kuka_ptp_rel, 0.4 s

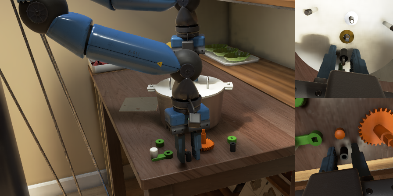R joints 13 -3 73 0 -70 -104, 375 -287 17, 0 -1 -100, 100 1 0, 28. L joints -35 21 65 0 -85 -77, 470 -61 138, 0 0 -100, -92 38 0, 28. Torso joints 845. Base. Camera 129 -961 447, 21 91 -36, 96 -25 -8

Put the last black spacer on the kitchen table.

R: PTP_REL {A1 -0.03, A2 0.05, A3 -0.07, A4 -0.01, A5 0.00, A6 0.03}
L: PTP_REL {A1 0.05, A2 0.15, A3 -0.42, A4 0.03, A5 0.21, A6 -0.05}
L: GRIP(0.0)
